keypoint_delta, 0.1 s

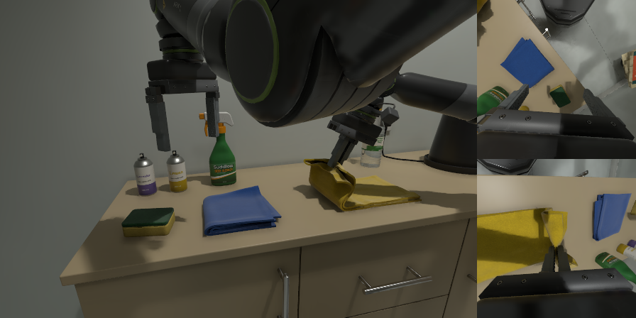R 237 191 565, -40 92 2, -90 -39 -18, 6. L -86 77 406, 0 100 0, -56 0 -83, 110. Camera 286, -1 29 96, 100 4 0

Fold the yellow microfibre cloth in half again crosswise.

R561504514470490487466478486 L500500499499500501499500501
